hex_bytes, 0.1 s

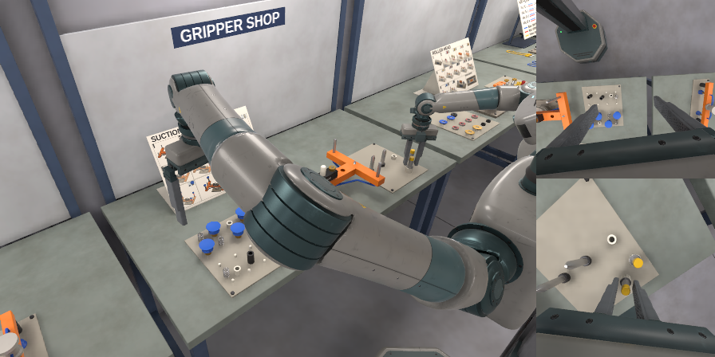R 582 838 1244, 0 100 0, 99 0 -12, 32. L -139 511 605, 0 100 0, -73 0 -69, 128. Base. Camera 887, -1 59 81, 100 2 0

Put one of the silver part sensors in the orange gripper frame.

800800800800800800C04800800800800800800000800800800
